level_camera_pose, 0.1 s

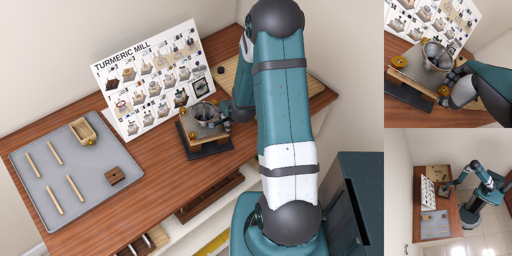R 104 925 741, 2 100 0, -14 0 99, 33, tips 15 23 124, 24 70 125, 6 71 125. Base. Camera 1029, -1 78 62, 100 1 0
R526731435502600500486500599033t500500500i500500500m500500500 B500500500

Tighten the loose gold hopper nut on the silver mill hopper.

hold
